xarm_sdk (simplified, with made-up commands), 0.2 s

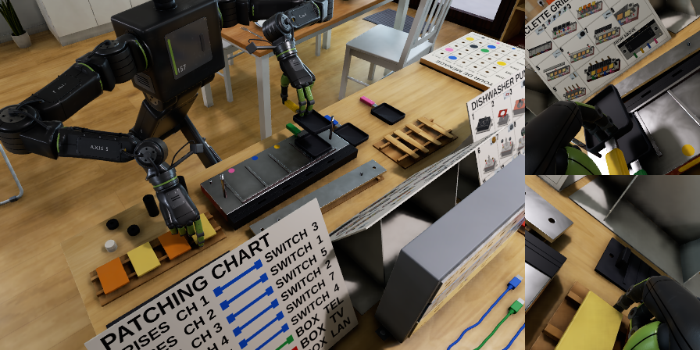R 468 -375 25, 0 0 -100, 96 -28 0, 50, tips 16 2 125, 14 90 126, 6 45 63, -10 43 56, -22 42 51. L 449 70 141, 5 -9 -100, -97 24 -7, 71, tips 15 -2 124, 24 -88 125, 6 -88 125, -10 -43 56, -22 -42 51. Base. Camera 980 -653 767, -48 51 -71, 76 65 -5
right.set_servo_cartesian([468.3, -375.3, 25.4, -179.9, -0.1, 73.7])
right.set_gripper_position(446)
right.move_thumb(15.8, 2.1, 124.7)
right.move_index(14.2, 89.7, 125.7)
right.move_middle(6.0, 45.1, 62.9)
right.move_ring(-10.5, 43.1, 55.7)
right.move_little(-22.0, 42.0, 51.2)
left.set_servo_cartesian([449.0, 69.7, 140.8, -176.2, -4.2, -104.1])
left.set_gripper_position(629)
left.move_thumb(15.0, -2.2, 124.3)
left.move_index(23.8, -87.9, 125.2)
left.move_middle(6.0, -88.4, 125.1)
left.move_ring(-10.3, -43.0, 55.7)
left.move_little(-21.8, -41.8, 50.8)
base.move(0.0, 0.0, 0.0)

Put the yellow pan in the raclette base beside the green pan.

right.set_servo_cartesian([468.7, -375.1, 25.1, -179.9, -0.1, 73.6])
right.set_gripper_position(311)
right.move_thumb(16.4, 17.3, 124.8)
right.move_index(16.0, 74.6, 125.8)
right.move_middle(6.0, 44.4, 62.6)
right.move_ring(-10.7, 43.5, 55.4)
right.move_little(-21.3, 41.1, 51.9)
left.set_servo_cartesian([440.4, 29.8, 114.8, -176.3, -4.7, -104.1])
left.set_gripper_position(496)
left.move_thumb(16.1, -22.2, 124.1)
left.move_index(23.1, -77.9, 125.2)
left.move_middle(5.9, -80.0, 124.3)
left.move_ring(-10.5, -43.3, 55.6)
left.move_little(-21.4, -41.8, 50.7)
base.move(0.0, -0.2, 0.0)
